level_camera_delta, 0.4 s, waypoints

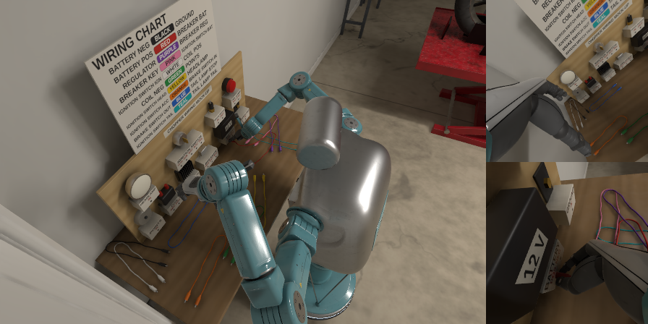R -126 1066 1000, -79 62 -1, 44 57 69, 1, tips 17 34 124, 20 56 126, 6 45 62. L -146 644 381, 0 100 0, 87 0 -49, 96, tips 15 12 123, 21 -106 124, 4 -106 125. Base. Camera 1927, -5 78 62, 100 6 0

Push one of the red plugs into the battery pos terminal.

R503499499500499500499t504514496i499485494m500500500 L500500500 B500500500
